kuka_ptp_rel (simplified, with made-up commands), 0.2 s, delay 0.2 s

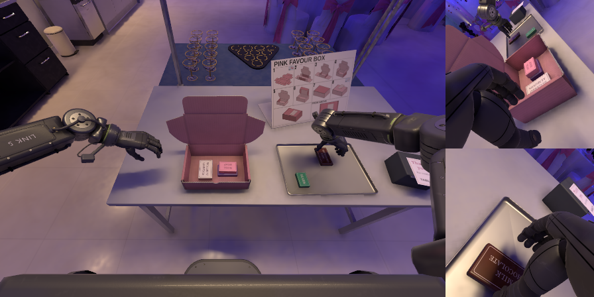R joints 87 44 -126 70 65 -71 133, 561 -435 833, 6 0 -100, -1 -100 0, 68, tips 12 -1 105, 17 79 105, 3 79 106, -10 80 102, -24 81 90. L joints 79 71 -98 102 -51 48 107, 454 241 935, 3 -17 -98, -17 97 -17, 44, tips 13 -11 104, 17 -68 105, 4 -68 105, -10 -68 102, -23 -70 92. Torso joints 751. Base. Head 0 53. Camera 129 0 1413, 60 0 -80, 0 -100 0

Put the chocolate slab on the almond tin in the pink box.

R: PTP_REL {A1 -1.58, A2 -0.88, A3 0.16, A4 -1.81, A5 -0.07, A6 1.07, A7 0.07}
R: GRIP(68.1)
